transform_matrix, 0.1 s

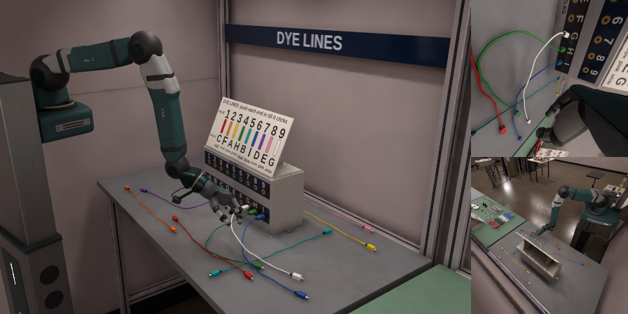R 288 -550 123, -27 -81 -51, 96 -18 -22, 14, tips 16 27 124, 15 68 125, 7 44 74. Base. Camera -563 -1334 737, 70 63 -34, 67 -74 -1
matrix: -0.091 0.959 -0.270 0.288 0.552 -0.177 -0.815 -0.550 -0.829 -0.223 -0.513 0.123; gripper: 0.014; thumb: 0.016 0.027 0.124; index: 0.015 0.068 0.125; middle: 0.007 0.044 0.074
base: 0.000 0.000 0.000

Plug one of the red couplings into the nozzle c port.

matrix: 0.133 0.938 -0.321 0.257 0.575 -0.337 -0.746 -0.597 -0.807 -0.085 -0.584 0.101; thumb: 0.016 0.027 0.125; index: 0.015 0.067 0.125
